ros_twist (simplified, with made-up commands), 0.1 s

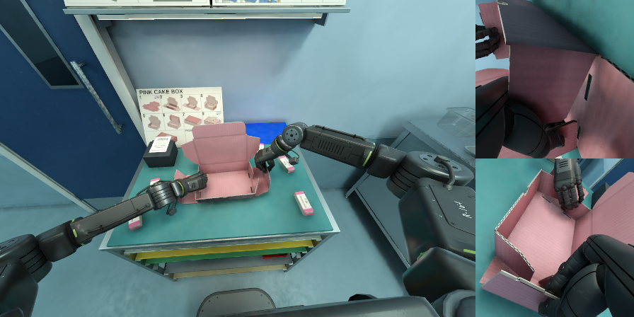R 522 -143 962, -2 -8 -100, 20 98 -8, 0, tips 9 21 103, 16 29 100, 4 32 101, -9 35 100, -23 39 91. L 545 116 902, 79 5 -62, -7 100 -1, 0, tips 7 -33 103, 17 -42 104, 4 -42 105, -10 -43 101, -23 -42 91. Base. Head -5 46. Camera 133 -8 1451, 69 -6 -72, -9 -100 0

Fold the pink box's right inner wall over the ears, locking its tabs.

right_twist: {linear: {x: 0.000, y: 0.000, z: 0.000}, angular: {x: 0.00, y: 0.00, z: 0.00}}
right_gripper: {position: 0.000}
right_thumb: {thumb_x: 0.000, thumb_y: 0.000, thumb_z: 0.000}
right_index: {index_x: 0.000, index_y: 0.000, index_z: 0.000}
right_middle: {middle_x: 0.000, middle_y: 0.000, middle_z: 0.000}
right_ring: {ring_x: 0.000, ring_y: 0.000, ring_z: 0.000}
right_little: {little_x: 0.000, little_y: 0.000, little_z: 0.000}
left_twist: {linear: {x: 0.003, y: -0.013, z: -0.016}, angular: {x: 0.05, y: -0.03, z: -0.03}}
left_gripper: {position: 0.000}
left_thumb: {thumb_x: 0.000, thumb_y: 0.000, thumb_z: 0.000}
left_index: {index_x: 0.000, index_y: 0.000, index_z: 0.000}
left_middle: {middle_x: 0.000, middle_y: 0.000, middle_z: 0.000}
left_ring: {ring_x: 0.000, ring_y: 0.000, ring_z: 0.000}
left_little: {little_x: 0.000, little_y: 0.000, little_z: 0.000}
cmd_vel: {linear: {x: 0.000, y: 0.000}, angular: {z: 0.00}}
head: {pan: 0.00, tilt: 0.00}
